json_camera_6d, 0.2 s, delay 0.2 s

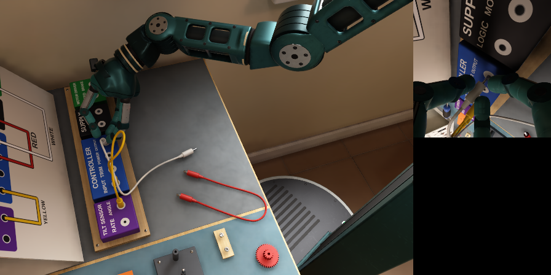R -214 -10 799, -28 89 36, 93 15 34, 17, tips 0 -18 152, 14 8 152, -15 9 152. Base. Camera 757, 6 -52 -85
{"arm": {"position": [-0.214, -0.010, 0.799], "rotation": [-0.253, -0.428, 0.868, 0.927, 0.150, 0.344], "gripper": 0.017, "thumb": [0.000, -0.018, 0.152], "index": [0.014, 0.008, 0.152], "middle": [-0.015, 0.009, 0.152]}, "base": [0.000, 0.000, 0.000]}

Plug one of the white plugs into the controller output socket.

{"arm": {"position": [-0.214, -0.008, 0.795], "rotation": [-0.214, -0.556, 0.803, 0.950, 0.073, 0.304], "gripper": 0.020, "thumb": [0.000, -0.018, 0.152], "index": [0.015, 0.009, 0.152], "middle": [-0.016, 0.009, 0.152]}, "base": [0.000, 0.000, 0.000]}
